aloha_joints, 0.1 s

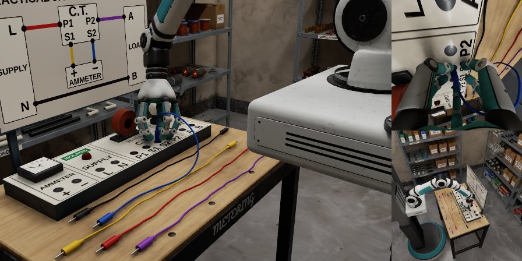R joints 9 56 83 16 60 -147, 600 -26 862, -25 28 -93, -56 74 38, 35, tips 0 -23 145, 26 -8 146, 16 21 147, -16 22 147, -26 -9 147. Torso joints 739. Base. Camera -137 677 1267, 61 -71 -36, -76 -65 -1
[0.161, 0.971, 1.448, 0.279, 1.048, -2.568, 0.22, 0.000, -0.023, 0.145, 0.026, -0.008, 0.146, 0.016, 0.021, 0.147, -0.016, 0.022, 0.147, -0.026, -0.009, 0.147, 0.739, 0.000, 0.000, 0.000]

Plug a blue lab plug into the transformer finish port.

[0.165, 0.973, 1.439, 0.276, 1.056, -2.569, 0.27, 0.000, -0.034, 0.149, 0.027, -0.008, 0.147, 0.016, 0.023, 0.146, -0.016, 0.022, 0.147, -0.026, -0.008, 0.147, 0.738, 0.000, 0.000, 0.000]
